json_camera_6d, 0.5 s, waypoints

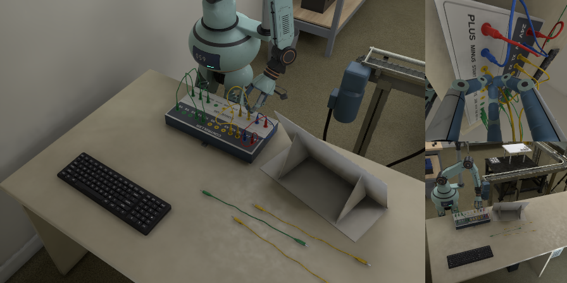R 145 -127 1580, -48 81 33, -70 -13 -71, 6, tips 0 -17 147, 8 -3 141, -7 -2 141. Base. Camera 1147, 0 -70 -71
{"arm": {"position": [0.145, -0.127, 1.580], "rotation": [0.531, 0.572, -0.626, -0.697, -0.126, -0.706], "gripper": 0.006, "thumb": [0.000, -0.017, 0.147], "index": [0.008, -0.003, 0.141], "middle": [-0.007, -0.002, 0.141]}, "base": [0.000, 0.000, 0.000]}

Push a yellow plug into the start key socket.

{"arm": {"position": [0.146, -0.122, 1.585], "rotation": [0.532, 0.571, -0.625, -0.696, -0.126, -0.707], "gripper": 0.007, "thumb": [0.000, -0.016, 0.146], "index": [-0.008, -0.005, 0.132], "middle": [0.008, -0.004, 0.131]}, "base": [0.000, 0.000, 0.000]}
